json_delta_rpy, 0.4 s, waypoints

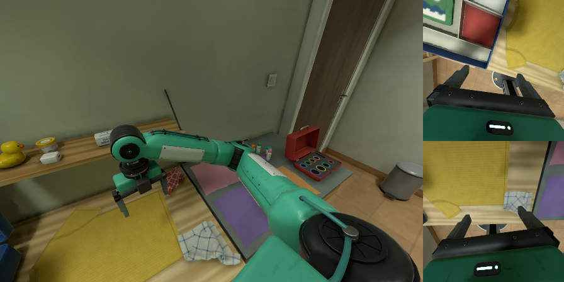R 488 -107 273, 0 0 -100, 0 -100 0, 110. L 478 352 319, 0 0 -100, 0 -100 0, 110. Base. Head -40 31. Camera 122 -57 679, 65 -55 -52, -64 -77 0

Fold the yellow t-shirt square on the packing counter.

{"right": {"position": {"x": 0.9, "y": 1.1, "z": -0.1}}, "left": {"position": {"x": 0.9, "y": 1.2, "z": -0.7}}, "base": {"forward": 7.5, "left": 99.1, "turn_left": -6.2}}
